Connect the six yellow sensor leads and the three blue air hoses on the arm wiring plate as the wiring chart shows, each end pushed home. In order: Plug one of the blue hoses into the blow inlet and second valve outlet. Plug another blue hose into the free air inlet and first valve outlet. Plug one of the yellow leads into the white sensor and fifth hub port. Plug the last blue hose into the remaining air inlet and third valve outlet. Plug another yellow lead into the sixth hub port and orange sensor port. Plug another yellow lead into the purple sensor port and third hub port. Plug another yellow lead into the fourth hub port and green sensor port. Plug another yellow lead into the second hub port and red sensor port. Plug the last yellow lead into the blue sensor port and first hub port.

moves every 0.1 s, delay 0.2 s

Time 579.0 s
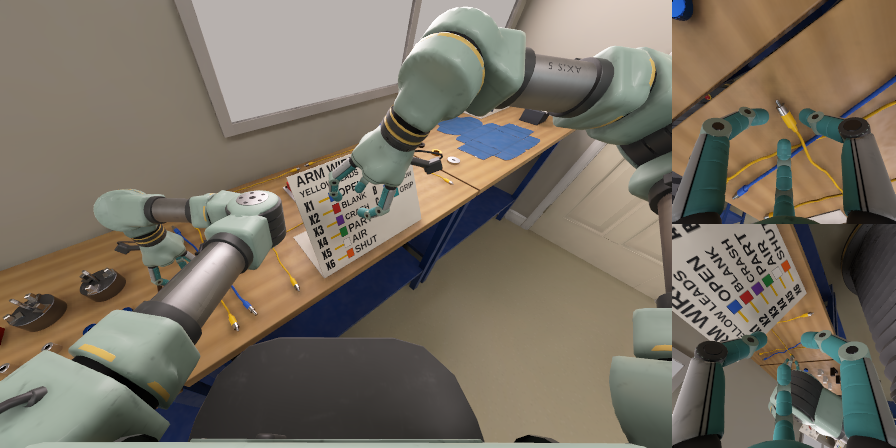C546 R511568333466591524459508409045t500470647i526516647m474515647e599524309 L397637333500600500446500584036t500526647i523486647m477487647e466574320 E500546

L500506499t500495500i496502500m505503500
L500503499t500495500i496502500m504503500
L500503499t500495500i496502500m504503500
Lt500495500i496502500m504503500
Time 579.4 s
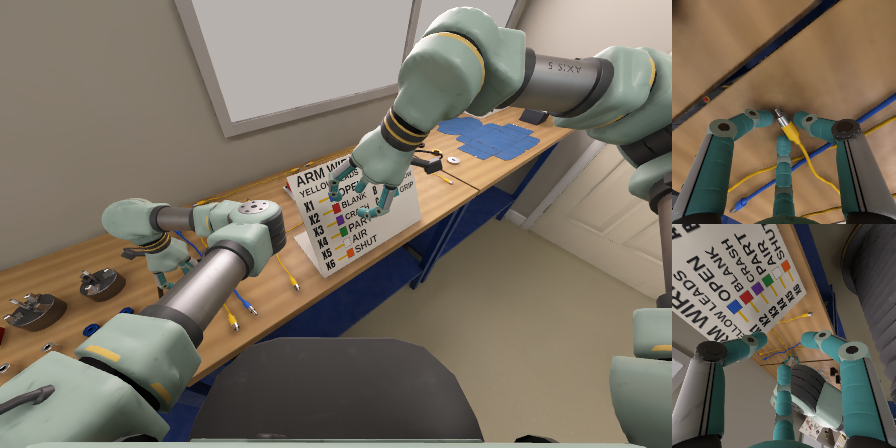C546 R511568333466591524459509409045t500470647i526516647m474515647e599524309 L397641333500600501447499585025t500520647i519489647m483490647e466577320 E500546

Lt500500499i496503500m500501500
Lt500491496i490507495m510506495
Lt500483491i480512487m520512487
Lt500476486i474516481m527516480
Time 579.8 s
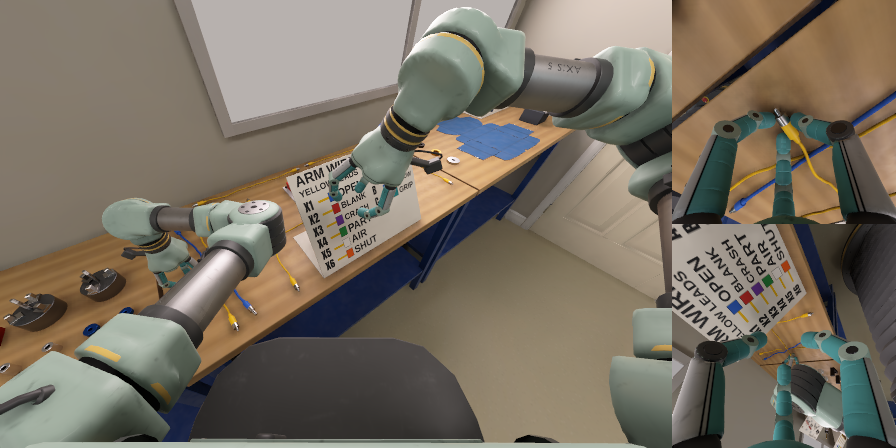C546 R511568333466591524459508409045t500470647i526516647m474515647e599524309 L397641333500600501447499585020t500518647i516490647m484491647e465577320 E500546

Lt500477487m521515483
Li483514486m517514486
hold
hold
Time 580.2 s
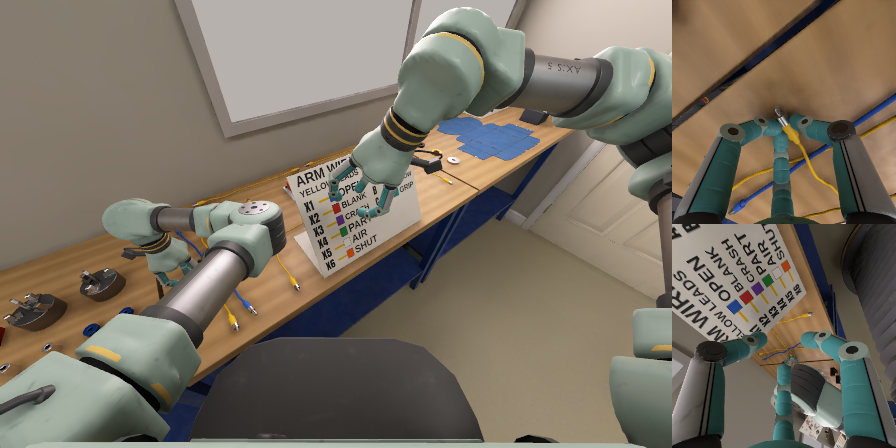C546 R511568333466591524459508409045t500470647i526516647m474515647e599524309 L397641333499600501447499585007t500516646i506493642m495493642e466577320 E500546

L501501498
L502497499499500499500
L503491499
L504482501
L505472502
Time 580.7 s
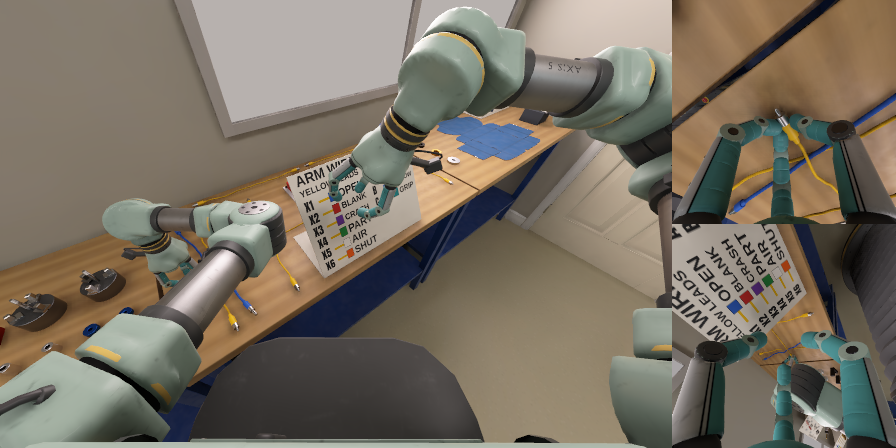C546 R511568333466591524459508409045t500470647i526516647m474515647e599524309 L397641333500600500447500585007t500516646i507493642m495493642e466576320 E500546

L505467503
L505466502
L504471502
L503478501
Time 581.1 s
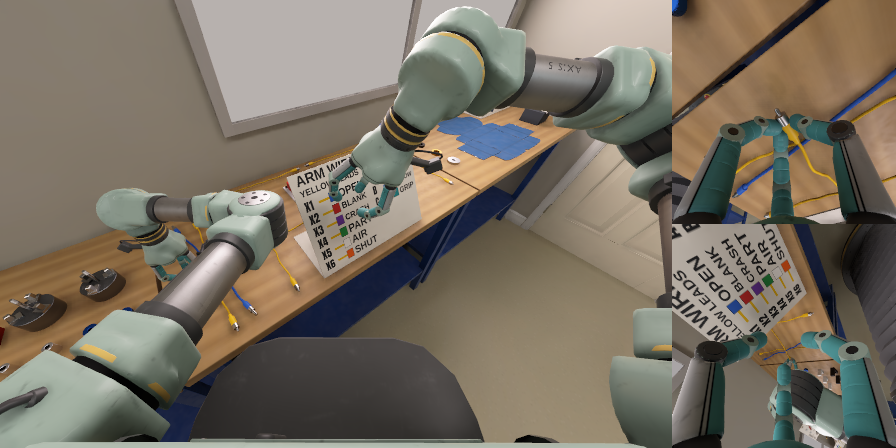C546 R511568333466591524459508409045t500470647i526516647m474515647e599524309 L399632334500600500447500585007t500516646i507493642m495493642e468570321 E500546

L502486500
hold
hold
hold
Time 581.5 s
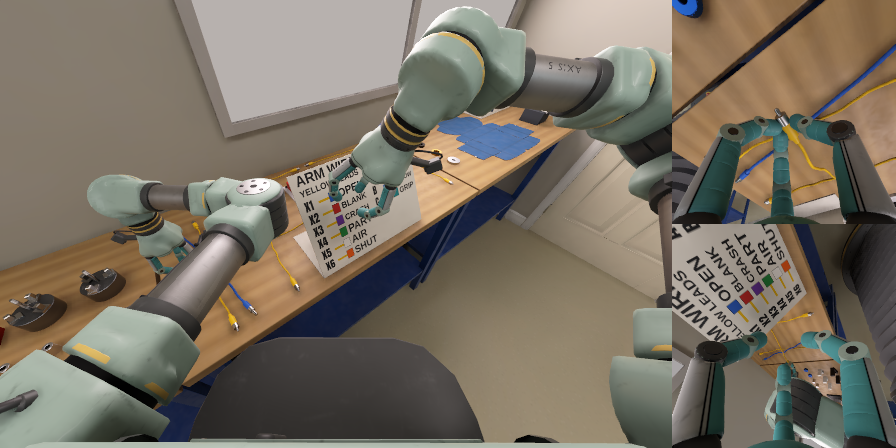C546 R511568333466591524459508409045t500470647i526516647m474515647e599524309 L400627334500600500447500585007t500516646i507493642m495493642e468566321 E500546

hold
L503493502501501498500
L507486506501501496500
L515472512503502493500
L521460517504502490500
